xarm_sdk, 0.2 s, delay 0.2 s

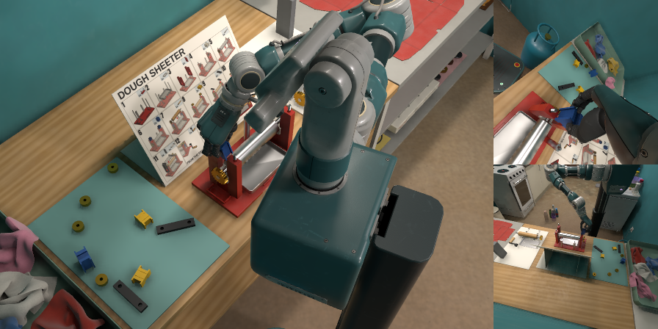R 357 -268 204, 16 -21 -96, 24 96 -17, 23, tips 16 27 124, 24 64 126, 7 64 125, -10 42 56, -22 42 51. Base. Camera -39 460 1220, 25 -55 -80, -91 -41 0
arm.set_servo_cartesian([357.4, -267.8, 204.4, -169.9, 12.0, 168.1])
arm.set_gripper_position(200)
arm.move_thumb(15.8, 26.7, 124.2)
arm.move_index(23.9, 64.2, 125.6)
arm.move_middle(6.6, 64.4, 125.0)
arm.move_ring(-10.0, 42.1, 56.2)
arm.move_little(-21.8, 41.7, 50.8)
base.move(0.0, 0.0, 0.0)

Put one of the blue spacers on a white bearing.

arm.set_servo_cartesian([357.6, -272.4, 204.4, -171.3, 12.9, 167.4])
arm.set_gripper_position(68)
arm.move_thumb(17.3, 42.7, 120.1)
arm.move_index(21.9, 55.2, 122.6)
arm.move_middle(6.1, 56.7, 122.0)
arm.move_ring(-10.0, 43.1, 55.2)
arm.move_little(-21.1, 40.9, 51.4)
base.move(0.0, -0.2, 0.0)
